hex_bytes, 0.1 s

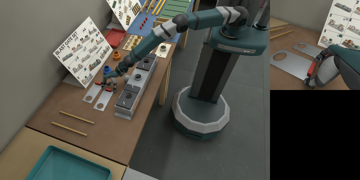R -215 962 794, -16 87 -46, -94 0 34, 38, tips 15 11 124, 16 83 125, 6 44 75. Base. Camera 1801, -3 78 63, 100 4 0

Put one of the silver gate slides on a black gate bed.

800800800800800800AE7800800800800800800800800800800800800
